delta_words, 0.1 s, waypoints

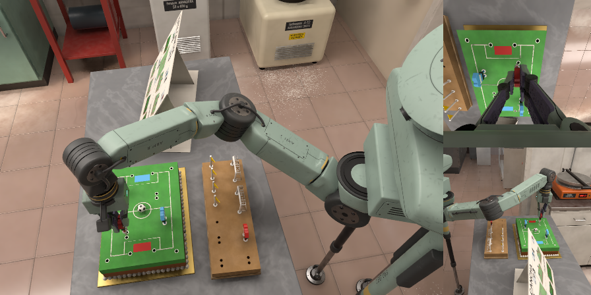R -248 758 367, 0 100 0, -99 0 -14, 9. Base. Camera 907, 0 79 62, 100 0 0

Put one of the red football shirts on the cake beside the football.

R left 2 down 2 tipaway 0 close 4 B500501500
